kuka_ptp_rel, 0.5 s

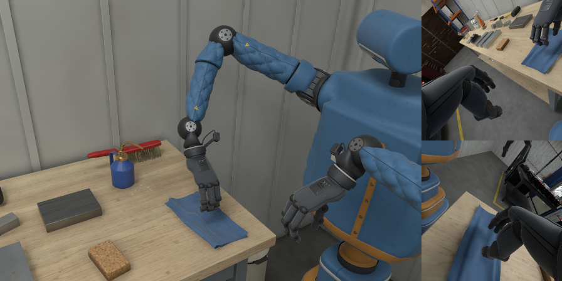R joints -50 137 16 107 -4 28 78, 431 -261 63, 0 0 -100, 13 99 0, 44, tips 17 17 123, 26 77 125, 6 77 124, -15 77 121. L joints 97 34 -91 138 -124 87 -91, 380 61 173, 0 0 -100, -96 29 0, 45, tips 17 -16 124, 26 -77 125, 6 -77 125, -15 -77 121. Torso joints 413. Camera 951 518 742, -50 -74 -45, -84 54 3

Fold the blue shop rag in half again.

R: PTP_REL {A1 -7.70, A2 2.82, A3 6.86, A4 -8.05, A5 -3.66, A6 9.00, A7 -4.85}
R: GRIP(44.0)
L: PTP_REL {A1 -0.04, A2 -0.01, A3 -0.04, A4 0.06, A5 -0.08, A6 0.03, A7 0.07}
L: GRIP(44.8)
